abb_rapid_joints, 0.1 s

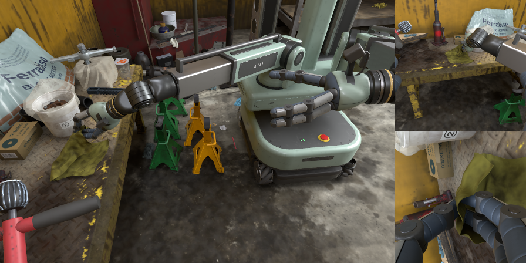R joints 57 96 183 -43 -51 -128, 358 -885 552, -7 -86 -50, 4 50 -87, 0, tips 0 -5 147, 12 6 147, -12 4 147. L joints -29 106 244 76 -81 19, 540 -370 759, -27 -95 -18, -96 28 0, 126, tips 0 75 145, 12 -74 147, -12 -74 147. Torso joints 106. Camera 916 -546 1024, -73 3 -68, 8 100 -4
T_ROB_R: MoveAbsJ [57.1,95.6,182.7,-43.1,-50.7,-128.3], vmax, fine, tool0;
T_ROB_R: g_MoveTo 0.0;
T_ROB_R: Set_thumb [0.0,-4.8,146.5];
T_ROB_R: Set_index [11.5,6.3,147.4];
T_ROB_R: Set_middle [-11.5,4.1,147.5];
T_ROB_L: MoveAbsJ [-29.0,106.4,243.6,76.5,-80.8,18.6], vmax, fine, tool0;
T_ROB_L: g_MoveTo 126.1;
T_ROB_L: Set_thumb [0.0,75.1,145.5];
T_ROB_L: Set_index [11.5,-74.1,146.5];
T_ROB_L: Set_middle [-11.5,-74.1,146.5];
Set_torso [106.0];

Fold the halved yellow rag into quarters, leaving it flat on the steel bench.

T_ROB_R: Set_thumb [0.0,11.5,138.2];
T_ROB_R: Set_index [11.5,-5.6,142.3];
T_ROB_R: Set_middle [-11.5,-8.2,141.8];
